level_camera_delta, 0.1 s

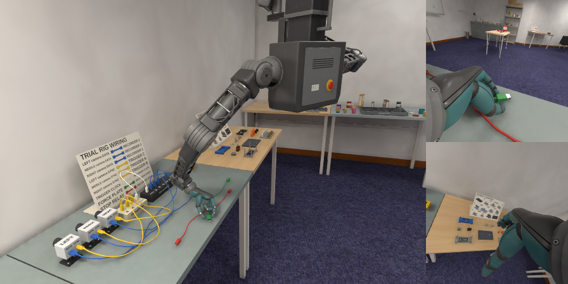R 431 59 1688, 0 100 0, -60 0 80, 96, tips 15 -12 123, 21 106 124, 4 106 125, -13 107 122. L -49 668 1009, 13 76 -63, -99 3 -16, 14, tips 17 -27 124, 16 -67 125, 6 -43 74, -10 -40 65. Base. Camera 681, -1 30 95, 100 4 0

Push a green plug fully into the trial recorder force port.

R501500500 L502502499500500499497t497498500i500503500m500500500r500500500 B500500500
